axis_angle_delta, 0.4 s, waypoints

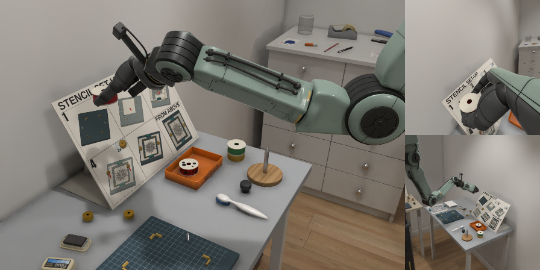R 762 -103 308, 77 3 -64, 3 -100 0, 31, tips 20 22 149, 20 90 150, 8 54 75, -13 51 68. Camera 422 639 658, 14 -85 -50, -99 -17 0

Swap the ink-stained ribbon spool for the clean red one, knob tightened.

position: -12.7 -6.0 -5.9; rotation: -0.03 0.03 1.00 8.1; gripper: 1.7; thumb: 0.2 2.1 -0.4; index: 0.2 -2.0 -0.4; middle: 0.0 0.0 0.1; ring: 0.0 -0.1 0.0
